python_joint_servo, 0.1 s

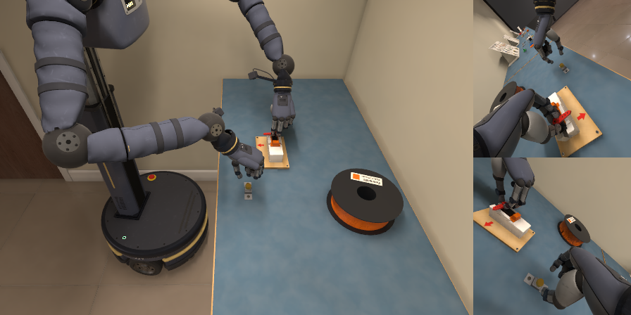R joints 14 48 -41 102 24 -50 35, 495 -258 76, 0 0 -100, 98 17 0, 21, tips 15 22 124, 15 72 126, 6 44 74, -10 40 66, -21 39 60. L joints 76 4 -127 51 -28 29 105, 567 -38 75, 0 0 -100, -11 99 0, 7, tips 15 -34 125, 24 -56 125, 7 -55 125, -10 -43 56, -22 -42 51. Torso joints 829. Base. Camera 533 -863 729, -9 72 -69, 99 13 1
right.servo_j([0.246, 0.833, -0.715, 1.788, 0.424, -0.874, 0.618])
right.gripper.move(0.021)
right.move_thumb(0.015, 0.022, 0.124)
right.move_index(0.015, 0.072, 0.126)
right.move_middle(0.006, 0.044, 0.074)
right.move_ring(-0.010, 0.040, 0.066)
right.move_little(-0.021, 0.039, 0.060)
left.servo_j([1.328, 0.077, -2.220, 0.896, -0.490, 0.511, 1.830])
left.gripper.move(0.007)
left.move_thumb(0.015, -0.034, 0.125)
left.move_index(0.024, -0.056, 0.125)
left.move_middle(0.007, -0.055, 0.125)
left.move_ring(-0.010, -0.043, 0.056)
left.move_little(-0.022, -0.042, 0.051)
torso.move(0.829)
base.move(0.000, 0.000, 0.000)

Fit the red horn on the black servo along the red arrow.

right.servo_j([0.247, 0.832, -0.715, 1.787, 0.424, -0.874, 0.617])
right.move_middle(0.006, 0.044, 0.075)
right.move_ring(-0.010, 0.040, 0.067)
right.move_little(-0.021, 0.038, 0.059)
left.servo_j([1.323, 0.079, -2.219, 0.894, -0.490, 0.510, 1.825])
left.gripper.move(0.000)
left.move_thumb(0.016, -0.050, 0.120)
left.move_index(0.022, -0.048, 0.122)
left.move_middle(0.006, -0.048, 0.122)
left.move_ring(-0.010, -0.043, 0.055)
left.move_little(-0.021, -0.041, 0.052)
